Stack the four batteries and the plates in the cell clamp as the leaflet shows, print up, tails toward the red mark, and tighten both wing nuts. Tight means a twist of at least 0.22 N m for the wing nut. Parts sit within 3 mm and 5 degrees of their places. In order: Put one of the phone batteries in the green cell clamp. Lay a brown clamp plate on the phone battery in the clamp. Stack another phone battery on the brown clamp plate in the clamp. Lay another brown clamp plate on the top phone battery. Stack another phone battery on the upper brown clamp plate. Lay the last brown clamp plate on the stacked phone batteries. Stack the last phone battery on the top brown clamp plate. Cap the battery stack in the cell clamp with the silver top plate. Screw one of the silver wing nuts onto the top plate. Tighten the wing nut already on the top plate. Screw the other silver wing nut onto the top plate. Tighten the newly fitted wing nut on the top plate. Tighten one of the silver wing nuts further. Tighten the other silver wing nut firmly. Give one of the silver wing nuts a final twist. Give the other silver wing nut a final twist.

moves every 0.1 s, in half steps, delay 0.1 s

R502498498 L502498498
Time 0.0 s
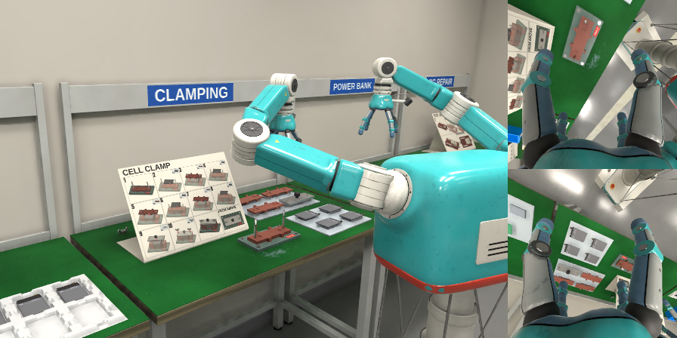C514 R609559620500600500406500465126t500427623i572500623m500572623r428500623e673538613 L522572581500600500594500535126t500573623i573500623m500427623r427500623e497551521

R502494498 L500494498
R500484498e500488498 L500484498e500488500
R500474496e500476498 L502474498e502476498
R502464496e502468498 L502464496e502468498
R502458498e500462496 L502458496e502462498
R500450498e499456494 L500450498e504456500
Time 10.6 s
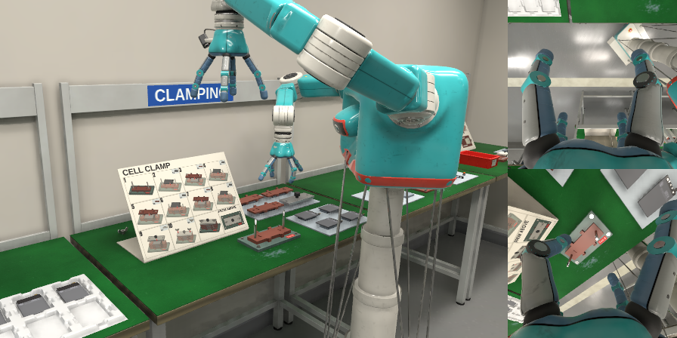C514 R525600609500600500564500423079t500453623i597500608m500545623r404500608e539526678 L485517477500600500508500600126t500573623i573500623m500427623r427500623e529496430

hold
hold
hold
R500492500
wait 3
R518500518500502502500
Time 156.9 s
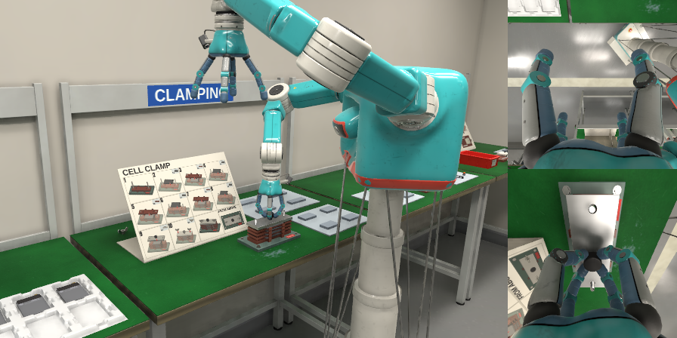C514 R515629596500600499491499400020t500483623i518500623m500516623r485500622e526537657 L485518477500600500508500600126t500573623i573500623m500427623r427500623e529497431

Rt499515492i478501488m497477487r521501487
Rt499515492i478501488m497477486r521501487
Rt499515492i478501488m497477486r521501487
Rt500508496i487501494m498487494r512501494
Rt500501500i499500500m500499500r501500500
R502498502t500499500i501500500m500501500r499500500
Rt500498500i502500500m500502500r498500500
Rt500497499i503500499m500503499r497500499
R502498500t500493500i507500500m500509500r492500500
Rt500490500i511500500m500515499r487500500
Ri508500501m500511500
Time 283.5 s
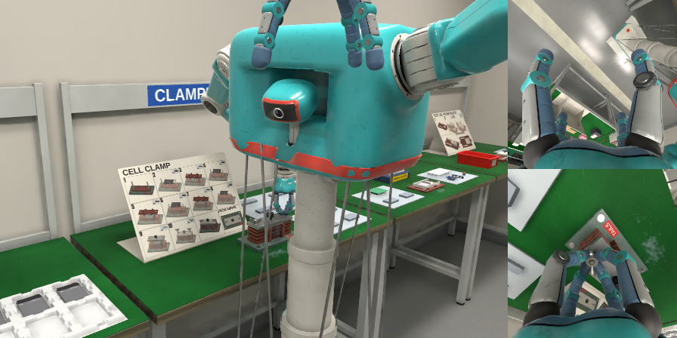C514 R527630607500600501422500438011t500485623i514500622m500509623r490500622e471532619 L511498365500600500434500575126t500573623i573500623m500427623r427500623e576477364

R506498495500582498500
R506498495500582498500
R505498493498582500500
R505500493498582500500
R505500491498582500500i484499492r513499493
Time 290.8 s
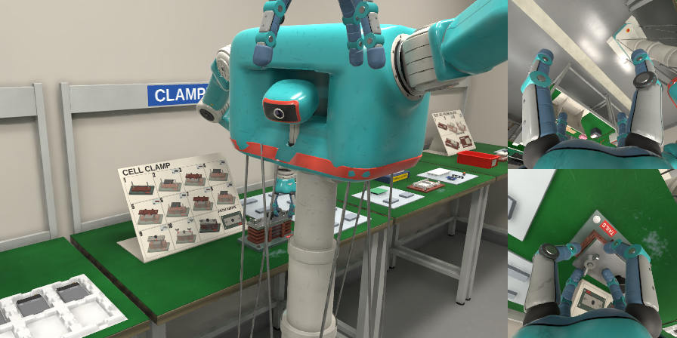C514 R528630606500600500426500433048t500469623i531500623m500530623r469500623e466539615 L512498365500600500434500575126t500573623i573500623m500427623r427500623e576477364

R502498500500396500500
R500498500500400500500
R500496500500418500500e493508491
R500496500500440500500
R500498500500468500500
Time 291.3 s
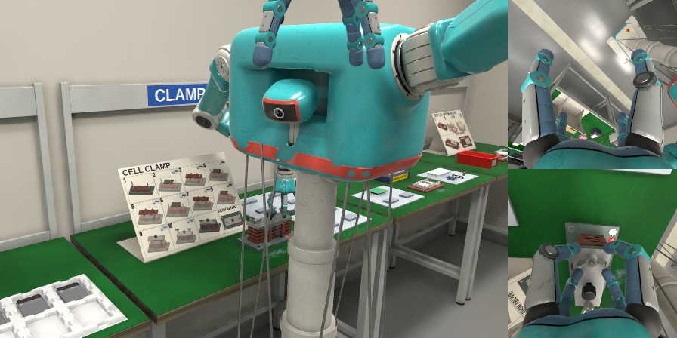C514 R528630606500600500504500400048t500469623i531500623m500530623r469500623e463544610 L512498364500600500434500575126t500573623i573500623m500427623r427500623e576477364

R500498500
hold
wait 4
R500500500
hold
hold
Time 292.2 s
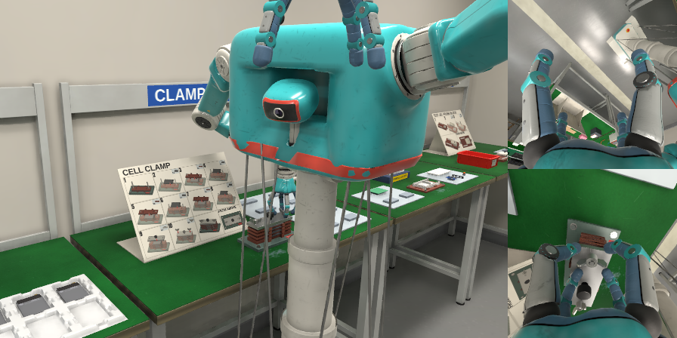C514 R527630606500600500513500401048t500469623i531500623m500530623r469500623e463544610 L512498365500600500434500575126t500573623i573500623m500427623r427500623e576477364

hold
R500496502
Rt500504500i496500500m500496500r504500500
Rt500505500i495500500m500495500r505500500
Rt500505500m500495500r505500500
Rt500505500i495500500m500495500r505500500
Rt500505500i495500500m500495500r505500500
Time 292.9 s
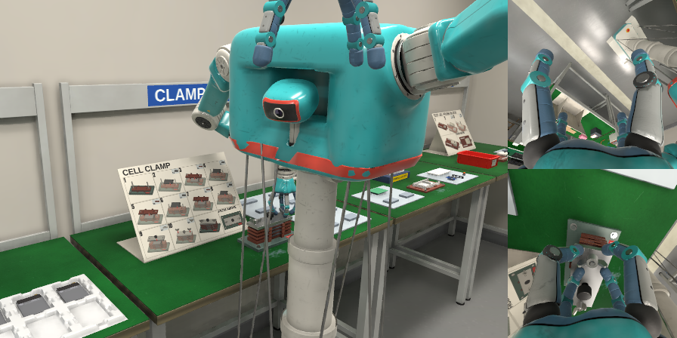C514 R527630606500600500513500401038t500475623i526500623m500526623r474500623e463544610 L512498365500600500434500575126t500573623i573500623m500427623r427500623e576477364

Rt500505500i495500500m500495500r505500500
Rt500505500i495500500m500495500r505500500
Rt500505500i495500500m500495500r505500500
Rt500505500i495500500m500495500r505500500
Rt500505500i495500500m500495500r505500500
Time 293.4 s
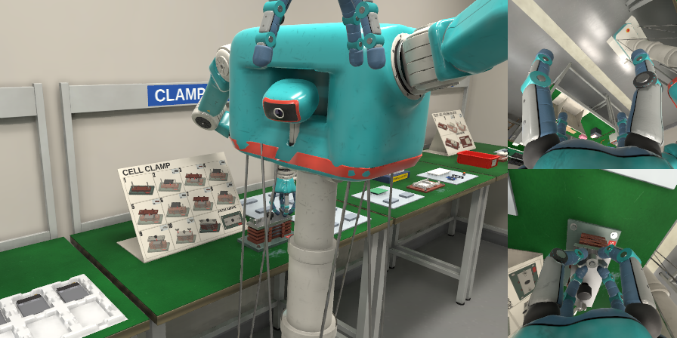C514 R527630606500600500513500401023t500483623i519500623m500519623r481500623e463544610 L512498365500600500434500575126t500573623i573500623m500427623r427500623e576477364

Rt500505500i495500500m500495500r505500500
Rt500500499i495500500m500495500r505500500
Rt500499500i495500500m500495500r506500500
Ri500500499m500494500r506500500
Rt500502500i497500499m500498499r502500499
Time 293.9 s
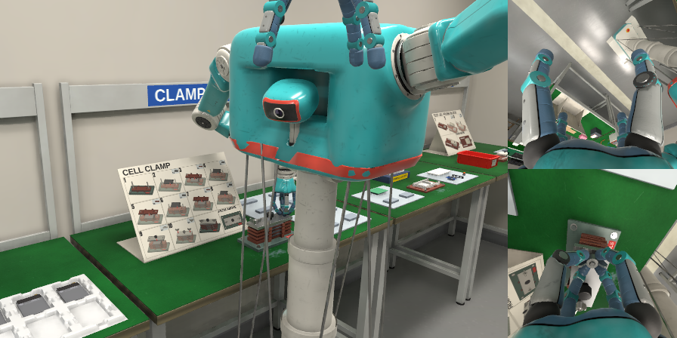C514 R528630606500600500513500401015t500484623i515500624m500513624r487500624e463544610 L512498365500600500434500575126t500573623i573500623m500427623r427500623e576477364

Rt500507497i490500495m500493496r508500495
Rt500510495i485500493m500489493r512500493
hold
R500496502t500508496
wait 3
R500496502500516500500
R500496502500534500500
R502496502500552500500
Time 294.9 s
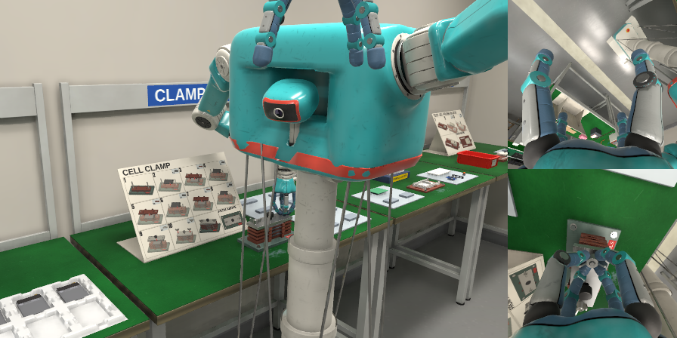C514 R527630606500600500508500400012t500486623i514500623m500511623r489500623e463544610 L512498364500600500434500575126t500573623i573500623m500427623r427500623e576477364

R502496502500566500500t500510495i484499492m501488494r513499493
R502496502500572500500t500511494i483499491m501487493r514499492
R502496500500574500500i482499490m501486492r515499491
R502496500500574500500i482499490m501486492r515499491
R502496500500574500500i482499490m501486492r515499491
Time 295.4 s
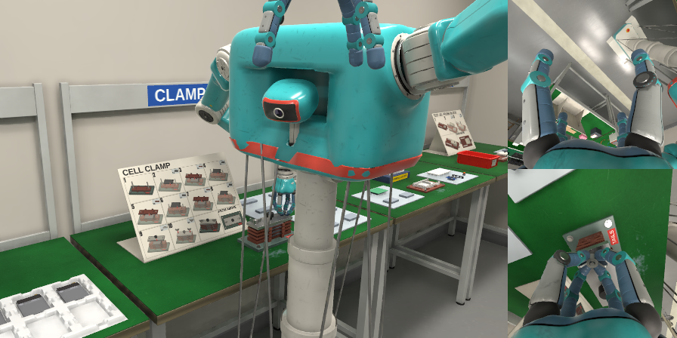C514 R527630606500600500450500414011t500486623i514500623m500511623r489500623e466539614 L512498364500600500434500575126t500573623i573500623m500427623r427500623e576477364

R502496500500574498500i482499490m501487492r514499491
R504496500500574498500i482499490m501487492r514499492
R504496498500574500500i483498491m501487493r514498492e511490509
R504496498500574500500i482498490m501487493r514498492
R504496496500574500500i482498490m501487493r514498492
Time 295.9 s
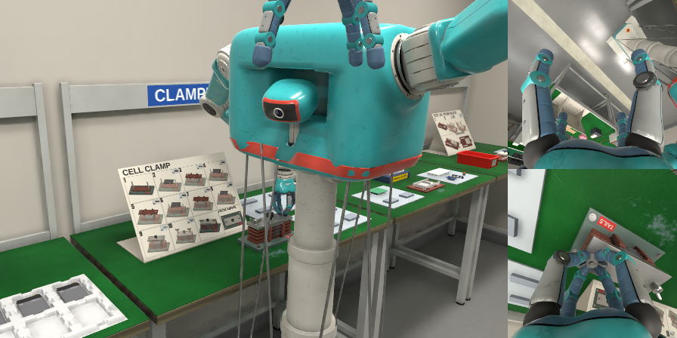C514 R527630607500600500406500467011t500486623i514500623m500510622r489500622e469534618 L512498365500600500434500575126t500573623i573500623m500427623r427500623e576477364

R504496496500574500500i482498490m501487492r514498492
R504496496498574500500i483498491m502487493r514498492
R501494494498574500500t500512494i483498491m502487493r514498492
R501494494500574500500i483498491m502487493r514498492
R501496494500574500500i483498491m502487493r514498492
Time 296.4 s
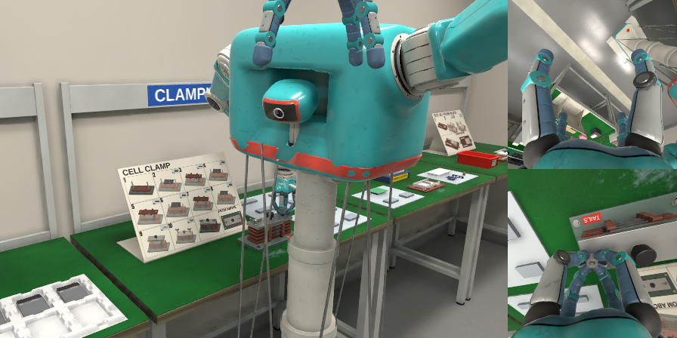C514 R527630607501600500407500536011t500486623i513500623m500511623r489500623e473530621 L512498365500600500434500575126t500573623i573500623m500427623r427500623e576477364

R501496492500574500500i483498490m502487492r514498491
R499494494500574500500i482498490m502487492r514498492e513490507
R499494494498574502500t500512493i483498490m502487492r514498491
R499494494498574502500i483498490m502487492r515498491
R497494494500574500500i483498490m502487493r515498492
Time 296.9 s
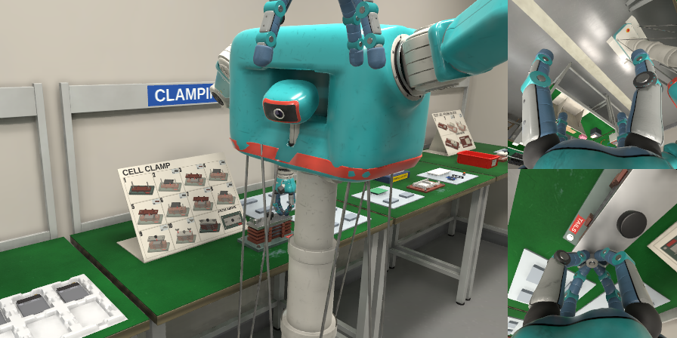C514 R528630607501600500452500588011t500486623i513500623m500511623r489500623e478526623 L512498365500600500434500575126t500573623i573500623m500427623r427500623e576477364

R497494494500574500500i483498490m502487493r514498492
R497494494500574502500i483497490m502487493r515497492
R497494494500572502500i483497490m502487492r515497491
R498494496498574500500i483497490m502487492r515497491e515486504
R496494496498574500500i483497490m502486492r515497491
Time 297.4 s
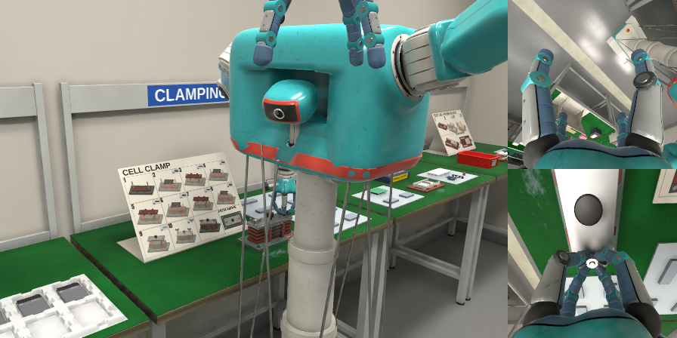C514 R528630607501600501520499598011t500486623i513500623m500511623r489500623e483522625 L512498365500600500434500575126t500573623i573500623m500427623r427500623e576477364

R496496496500574502500i483497490m502487492r515497491e502496502
R496496496502574502500i483497490m502487492r515497491
R496494496500574500500i483497491m502487493r515497492e496500500
R496494498500574502500i483497491m502486493r515497492e496500498
R496494498500574502500i483497491m502487493r515497492e496500498
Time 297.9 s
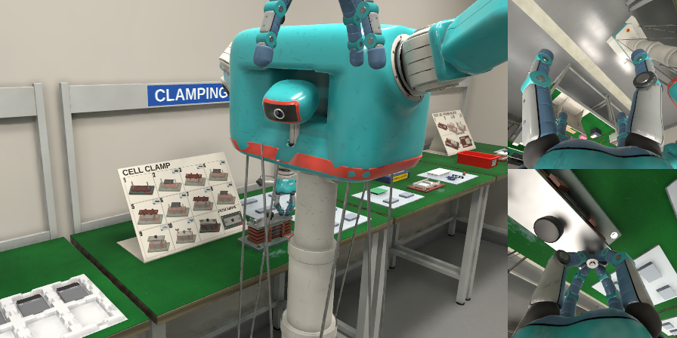C514 R528630607501600500575499567011t500486622i513500623m500511623r489500623e485521625 L512498365500600500434500575126t500573623i573500623m500427623r427500623e576477364

R498496498500572500500i483497490m502486492r515497491
R498496498500558500500i483497490m502486492r516497491
R498494498500542500500i483498490m502486492r516497491
R498494498500522500500t500510494i484498491m502487493r514498492
Rt500511494i483498490m502486492r515498491
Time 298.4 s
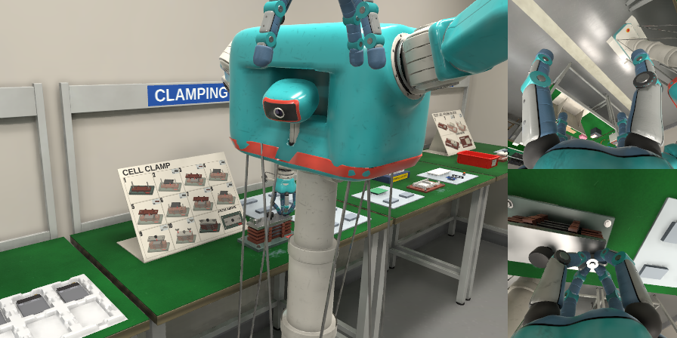C514 R528630606501600500600499507011t500487622i513500623m500512623r488500623e487520626 L512498365500600500434500575126t500573623i573500623m500427623r427500623e577477364

Ri483498490m502485492r515498491
R498496500500500502500i483498490m502485492r515498491
Ri483498490m502485492r515498491
Ri483498490m502485492r515498491
Ri483498490m502485491r515498491
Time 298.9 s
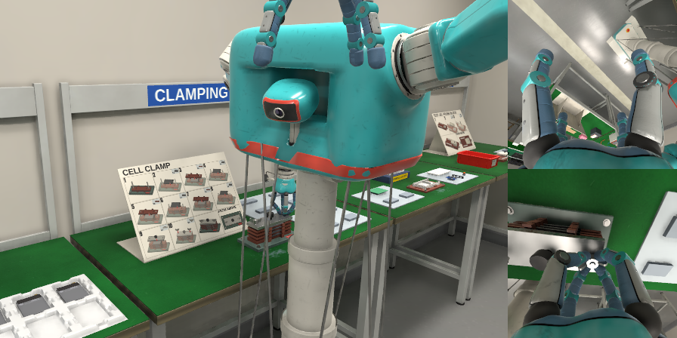C514 R528630606500600500600500504011t500487622i513500623m500512623r489500623e487520626 L512498365500600500434500575126t500573623i573500623m500427623r427500623e577477364

Ri483498490m502485491r515498491
Ri483498490m502485491r515498491
Ri483498490m502485492r515498491
Rt500508496i487498493m501489494r512498494
Rt500503499i495499498m500496498r504499498
Rt500499500i501500500m500501500r499500500
Rt500498500i502500500m500502500r498500500
Rt500497500i503500500m500503500r497500500
Rt500496500i504500500m500503500r496500500
R500496500t500488500i512500499m500513499r485500499
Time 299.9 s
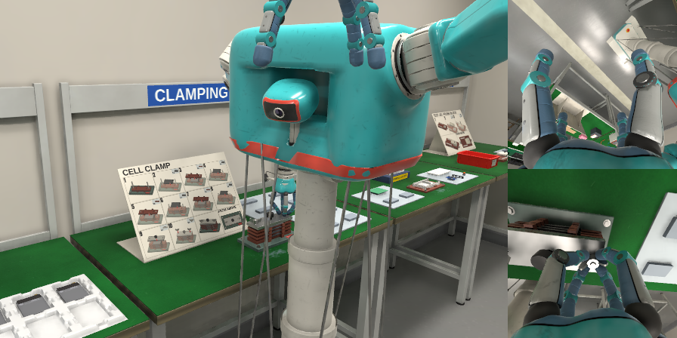C514 R528630606500600500600500504018t500484623i516500623m500515623r486500623e487519626 L512498365500600500434500575126t500573623i573500623m500427623r427500623e577477364

Rt500487501i514500500m500515500r481500500
Rt500489500r487500500
Rt500495500
Rt500498500i503500500r499500500
hold
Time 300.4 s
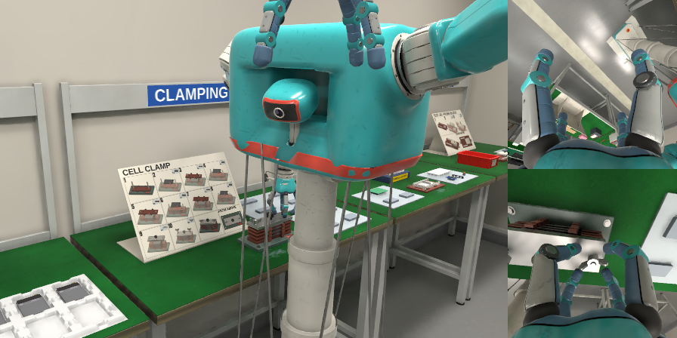C514 R528630606500600500600500504047t500470623i530500623m500530623r469500623e487519626 L512498365500600500434500575126t500573623i573500623m500427623r427500623e577477364

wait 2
R500498500500478500500
R500498500500452500500
R500498500500426500500e471518493
R500496500500406500500
R500498500500398500500
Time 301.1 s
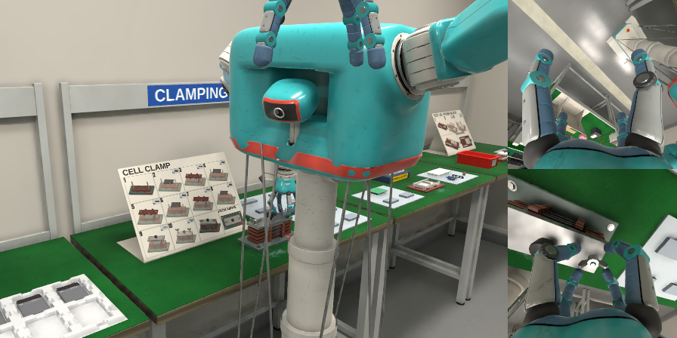C514 R528630606500600500593500537047t500470623i531500623m500530623r469500623e484522625 L512498365500600500434500575126t500573623i573500623m500427623r427500623e577477364

R500498500500396500500
R500498500500396500500
R500496500500394498500e470524487
R500496500500394498500
R500496502500396500500
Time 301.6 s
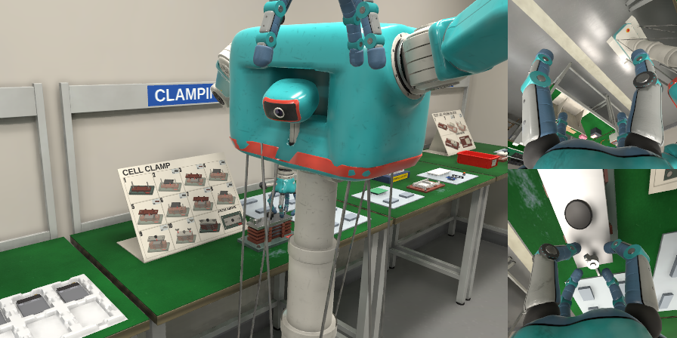C514 R528630606500600500519500598047t500470623i531500623m500530623r469500623e477527622 L512498365500600500434500575126t500573623i573500623m500427623r427500623e577477364

R502496502500396500500
R502498500500396500500
R500498498498396500500e476526482
R500498500500396500500
R498498500500394500500
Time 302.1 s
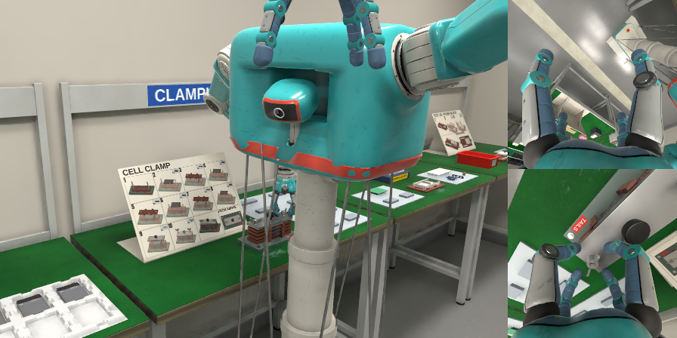C514 R528630606500600500429500570047t500470623i531500623m500530623r469500623e471533619 L512498365500600500434500575126t500573623i573500623m500427623r427500623e577477364

R500496500500396500500
R502496500500394500500
R502498500500396498500e480528478
R500498500500396500500
R500498500500394500500
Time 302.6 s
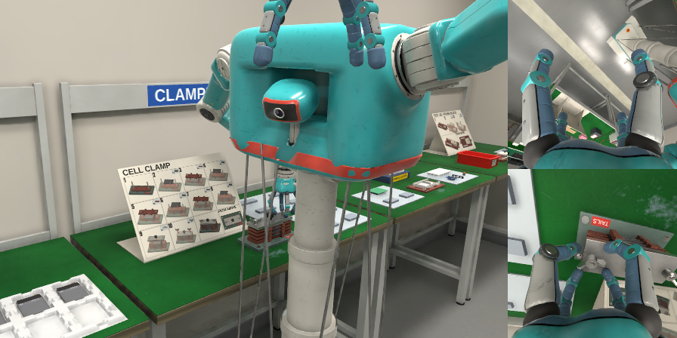C514 R528630606500600500403500477047t500470623i531500623m500530623r469500623e466539614 L512498365500600500434500575126t500573623i573500623m500427623r427500623e576477364

R500498500500394500500
R500498502500396500500e491512489
R500496502500396500500e500500500
R500496500500400500500
R500498500500418500500e500500498
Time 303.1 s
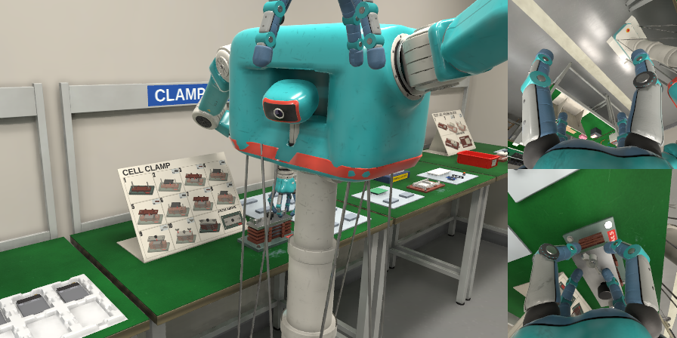C514 R527630607500600500467500406047t500470623i531500623m500530623r469500623e463543610 L512498364500600500434500575126t500573623i573500623m500427623r427500623e576477364

R500498498500442500500
R500496502500468500500
hold
hold
hold
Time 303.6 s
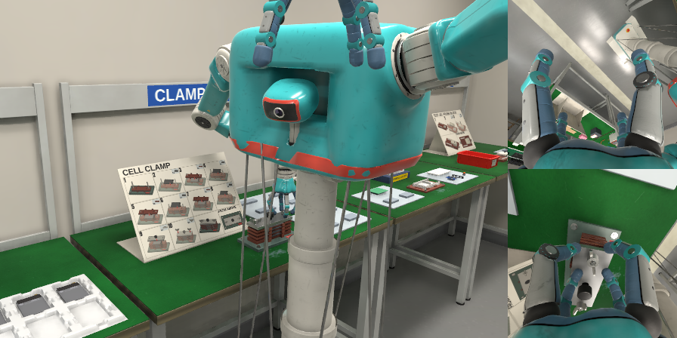C514 R527630606500600500513500401047t500470623i531500623m500530623r469500623e462544610 L512498365500600500434500575126t500573623i573500623m500427623r427500623e577477364

hold
R500496500500484500500e502498502
R500496500500472500500
R500498500500480500500e502498504
R502498500
hold
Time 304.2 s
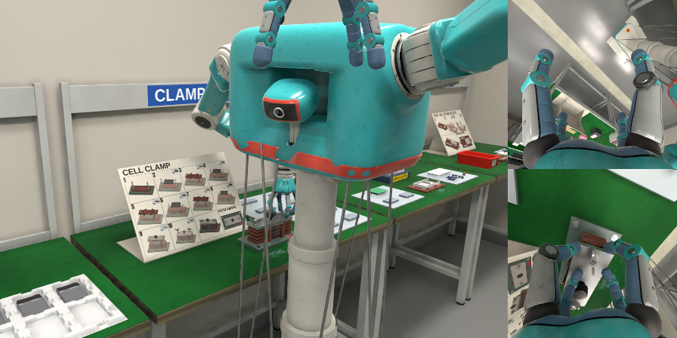C514 R527630606500600500526500403047t500470623i531500623m500530623r469500623e463544610 L512498364500600500434500575126t500573623i573500623m500427623r427500623e577477364

hold
hold
Rt500504500i495500500m500495500r504500500
Rt500505500m500494500
Rt500505500i494500500m500494500r505500500
Rt500505500i494500500m500494500r505500500
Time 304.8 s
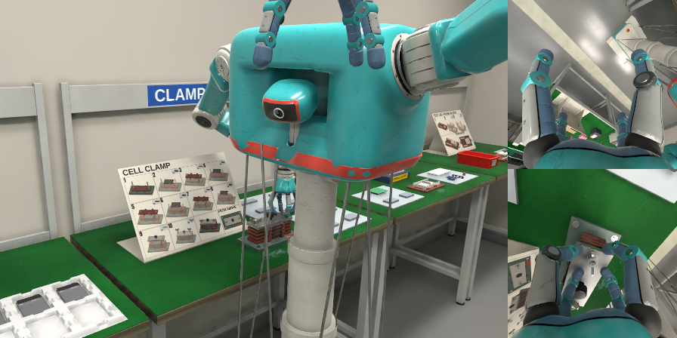C514 R527630606500600500526500404039t500474623i527500623m500526624r472500623e463543610 L512498365500600500434500575126t500573623i573500623m500427623r427500623e576477364

Rt500505500i494500500m500494500r505500500
Rt500505500i494500500m500494500r505500500
Rt500505500i494500499m500494499r505500500
Rt500505500i494500499m500494499r505500500
Rt500505500i495500500m500494500r505500500
